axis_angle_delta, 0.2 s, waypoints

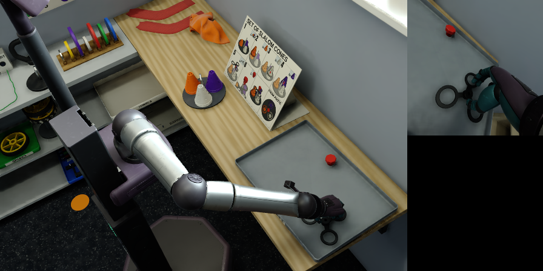R 429 -508 52, 0 0 -100, 100 -9 0, 43, tips 15 19 124, 24 77 125, 6 77 125, -10 40 65, -21 39 59. Base. Camera -191 -992 1434, 29 58 -76, 79 -60 -16

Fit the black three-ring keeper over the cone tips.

position: 0.0 0.1 -1.4; gripper: 4.6; thumb: 0.0 -0.3 0.0; index: 0.0 -0.1 0.0; middle: 0.0 0.0 0.0; ring: 0.0 0.0 0.1; little: 0.0 0.0 0.1
